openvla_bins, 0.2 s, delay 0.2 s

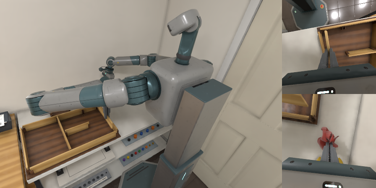R -313 -38 1348, -28 86 43, -59 -51 62, 3. L -233 152 1047, -12 82 55, -81 24 -53, 7. Base. Camera 855, 12 -82 -56

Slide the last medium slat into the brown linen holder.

128 128 128 128 128 128 10 112 136 117 128 127 128 1 128 128 128
